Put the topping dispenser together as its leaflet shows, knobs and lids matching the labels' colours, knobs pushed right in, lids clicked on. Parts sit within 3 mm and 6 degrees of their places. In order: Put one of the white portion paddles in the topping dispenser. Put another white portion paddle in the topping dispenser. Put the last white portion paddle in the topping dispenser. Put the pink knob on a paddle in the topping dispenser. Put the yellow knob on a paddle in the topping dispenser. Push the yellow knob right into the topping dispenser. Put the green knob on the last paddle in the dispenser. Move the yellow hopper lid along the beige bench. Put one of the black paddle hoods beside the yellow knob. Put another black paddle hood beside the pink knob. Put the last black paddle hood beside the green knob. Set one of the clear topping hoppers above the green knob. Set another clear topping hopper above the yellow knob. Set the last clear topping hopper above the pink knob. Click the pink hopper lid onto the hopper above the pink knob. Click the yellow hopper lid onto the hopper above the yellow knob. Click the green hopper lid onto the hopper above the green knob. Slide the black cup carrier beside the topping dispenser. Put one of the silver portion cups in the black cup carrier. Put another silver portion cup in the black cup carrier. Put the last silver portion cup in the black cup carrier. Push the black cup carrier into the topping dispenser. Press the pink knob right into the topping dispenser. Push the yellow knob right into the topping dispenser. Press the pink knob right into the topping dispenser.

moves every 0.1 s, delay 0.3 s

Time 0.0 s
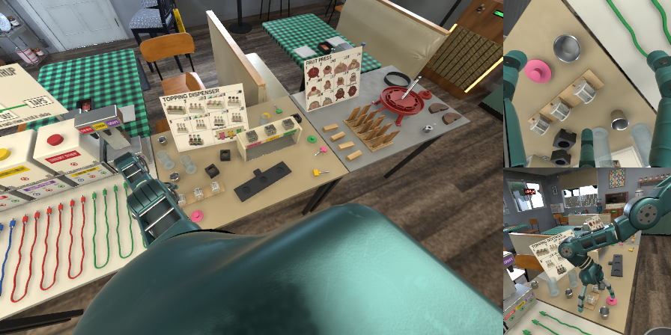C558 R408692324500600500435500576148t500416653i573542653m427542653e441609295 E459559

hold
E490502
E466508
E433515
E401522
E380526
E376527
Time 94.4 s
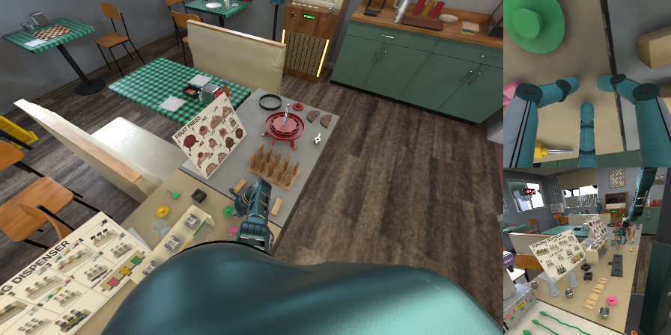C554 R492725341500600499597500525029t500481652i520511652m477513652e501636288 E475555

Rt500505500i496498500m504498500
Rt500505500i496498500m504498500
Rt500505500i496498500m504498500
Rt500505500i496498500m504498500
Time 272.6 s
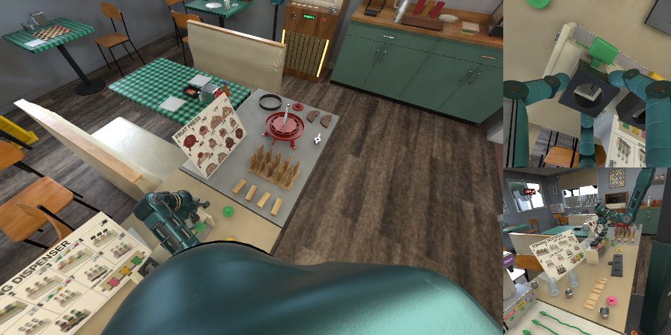C554 R438684321499600499448499414056t500467651i532519652m467519652e475644264 E475555

Ri486496496m514496496
Ri487496497m514496497
Ri487496497m513496497
R501500499i486496496m513496496
R501501499501500500500i486496496m514496496
R501502500i487496496m513496496
R500502500i486496496m514496496
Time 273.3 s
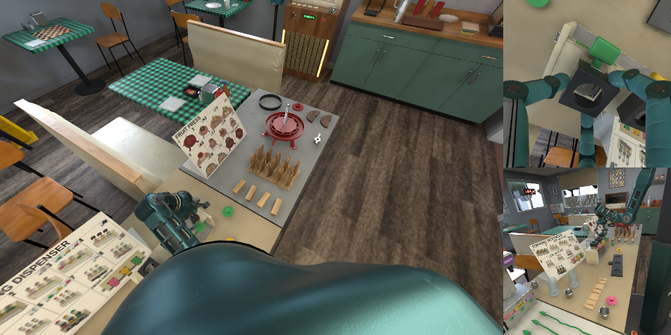C554 R437685321499600499448499414056t500467651i532519652m467519652e475644264 E475555

R500503500i486496496m514496496
R500503500i486495496m514496496
R501503500i485495496m515495496
R501503500i485495496m515495496
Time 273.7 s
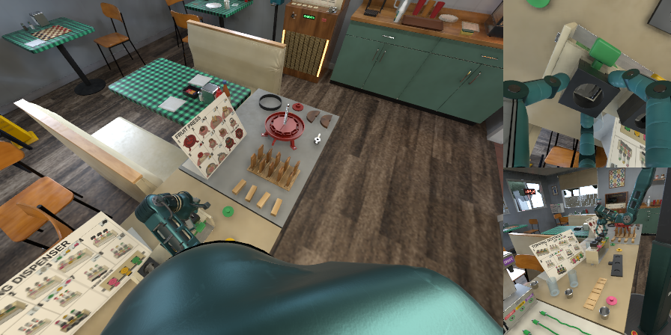C554 R438685321499600500448500414055t500467651i532519652m467519652e476644263 E475555

R501503500i485495496m515495496
R500503500i485495496m515496496
R500503499i485495496m515496496
R500502499i485495496m515496496
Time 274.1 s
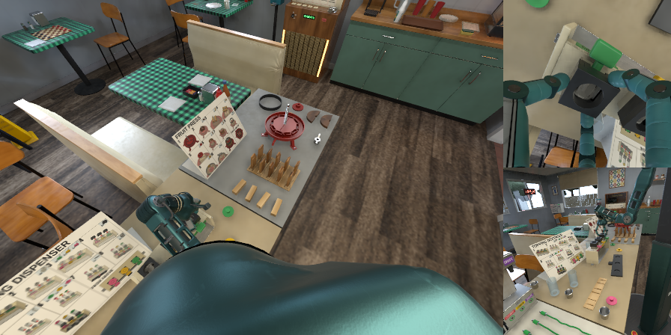C554 R438687321499600500449500414055t500467651i532519652m467519652e476644263 E475555

Ri485495496m515496496
Ri485496496m515496496
Ri485496496m515496496
Ri485496496m515496496
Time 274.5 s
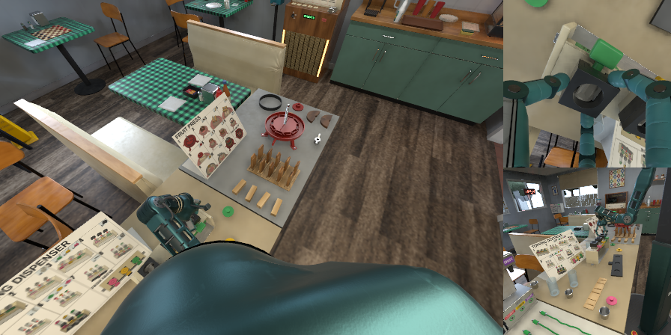C554 R438688321499600500448500414055t500467651i532519652m467519652e476644263 E475555

Rt500503499i489497497m511497497
Rt500501499i496499499m504499499
Rt500499500i501500500m499500500
Rt500498500i501501500
Rt500498500i502501500m499501500
Rt500497500i502501500m498501500
Rt500493500i505503500m495503500
Rt500490501i506503500m493504500
hold
Rt500495501m498501500
